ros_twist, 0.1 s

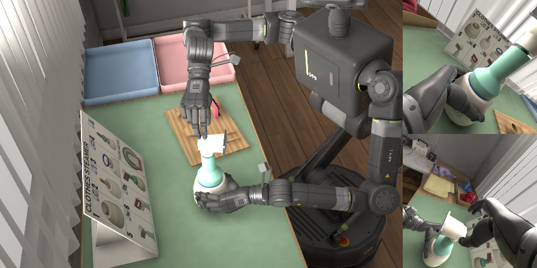R 575 26 300, 14 25 -96, 68 68 28, 71, tips 15 4 124, 24 89 125, 7 89 125, -10 40 66, -21 39 60. L 583 36 60, 17 -95 -26, -99 -17 -1, 96, tips 16 18 120, 22 -100 126, 5 -101 127, -12 -103 122, -28 -98 106. Base. Camera 1044 879 1192, -34 -64 -68, -83 54 -9

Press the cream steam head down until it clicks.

right_twist: {linear: {x: 0.008, y: -0.013, z: 0.003}, angular: {x: 0.11, y: -0.07, z: -0.01}}
right_gripper: {position: 0.071}
right_thumb: {thumb_x: 0.000, thumb_y: 0.000, thumb_z: 0.000}
right_index: {index_x: 0.000, index_y: 0.000, index_z: 0.000}
right_middle: {middle_x: 0.000, middle_y: 0.000, middle_z: 0.000}
right_ring: {ring_x: 0.000, ring_y: 0.000, ring_z: 0.000}
right_little: {little_x: 0.000, little_y: 0.000, little_z: 0.000}
left_twist: {linear: {x: 0.000, y: 0.000, z: 0.000}, angular: {x: 0.00, y: 0.00, z: 0.00}}
left_gripper: {position: 0.088}
left_thumb: {thumb_x: 0.000, thumb_y: 0.000, thumb_z: 0.000}
left_index: {index_x: 0.000, index_y: 0.000, index_z: 0.000}
left_middle: {middle_x: 0.000, middle_y: 0.000, middle_z: 0.000}
left_ring: {ring_x: 0.000, ring_y: 0.000, ring_z: 0.000}
left_little: {little_x: 0.000, little_y: 0.000, little_z: 0.000}
cmd_vel: {linear: {x: 0.000, y: 0.000}, angular: {z: 0.00}}
